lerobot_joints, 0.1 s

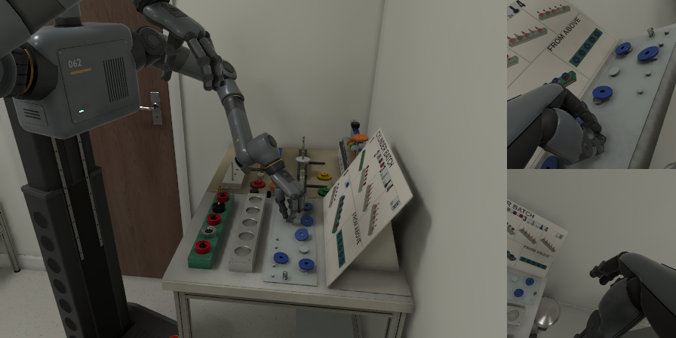R joints 83 65 -40 114 -103 102 -118, 468 -84 489, 0 0 -100, 100 0 0, 96, tips 17 -13 122, 29 106 123, 6 107 125, -18 107 121. L joints 29 65 -69 101 12 -30 69, 557 236 23, 7 -3 -100, -97 24 -7, 1, tips 17 -34 124, 24 -58 126, 6 -44 74, -13 -40 67. Torso joints 791. Base. Camera 907 -680 645, -41 80 -43, 89 46 0
{"right_j1.pos": 83.1, "right_j2.pos": 65.3, "right_j3.pos": -39.8, "right_j4.pos": 114.2, "right_j5.pos": -103.0, "right_j6.pos": 101.8, "right_j7.pos": -118.1, "right_grip.pos": 100, "right_thumb_x.pos": 16.8, "right_thumb_y.pos": -12.7, "right_thumb_z.pos": 121.9, "right_index_x.pos": 29.1, "right_index_y.pos": 106.0, "right_index_z.pos": 123.5, "right_middle_x.pos": 5.6, "right_middle_y.pos": 107.0, "right_middle_z.pos": 124.6, "right_ring_x.pos": -18.0, "right_ring_y.pos": 106.8, "right_ring_z.pos": 121.1, "left_j1.pos": 28.5, "left_j2.pos": 64.9, "left_j3.pos": -69.2, "left_j4.pos": 100.9, "left_j5.pos": 11.5, "left_j6.pos": -30.0, "left_j7.pos": 68.9, "left_grip.pos": 1, "left_thumb_x.pos": 16.8, "left_thumb_y.pos": -33.8, "left_thumb_z.pos": 124.2, "left_index_x.pos": 24.5, "left_index_y.pos": -58.3, "left_index_z.pos": 125.8, "left_middle_x.pos": 5.6, "left_middle_y.pos": -43.5, "left_middle_z.pos": 74.4, "left_ring_x.pos": -13.1, "left_ring_y.pos": -40.2, "left_ring_z.pos": 66.6, "t1.pos": 790.8, "forward.pos": 0.0, "left.pos": 0.0, "turn_left.pos": 0.0}

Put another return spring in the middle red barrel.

{"right_j1.pos": 83.1, "right_j2.pos": 65.3, "right_j3.pos": -39.8, "right_j4.pos": 114.2, "right_j5.pos": -103.0, "right_j6.pos": 101.8, "right_j7.pos": -118.1, "right_grip.pos": 100, "right_thumb_x.pos": 16.8, "right_thumb_y.pos": -12.7, "right_thumb_z.pos": 121.9, "right_index_x.pos": 29.1, "right_index_y.pos": 105.9, "right_index_z.pos": 123.5, "right_middle_x.pos": 5.6, "right_middle_y.pos": 107.0, "right_middle_z.pos": 124.6, "right_ring_x.pos": -18.0, "right_ring_y.pos": 106.8, "right_ring_z.pos": 121.1, "left_j1.pos": 28.8, "left_j2.pos": 65.7, "left_j3.pos": -69.1, "left_j4.pos": 102.0, "left_j5.pos": 12.1, "left_j6.pos": -30.4, "left_j7.pos": 68.8, "left_grip.pos": 0, "left_thumb_x.pos": 17.3, "left_thumb_y.pos": -39.5, "left_thumb_z.pos": 122.1, "left_index_x.pos": 24.0, "left_index_y.pos": -53.4, "left_index_z.pos": 123.5, "left_middle_x.pos": 5.6, "left_middle_y.pos": -43.5, "left_middle_z.pos": 71.4, "left_ring_x.pos": -13.1, "left_ring_y.pos": -40.2, "left_ring_z.pos": 63.6, "t1.pos": 790.8, "forward.pos": -0.2, "left.pos": 0.0, "turn_left.pos": 0.0}
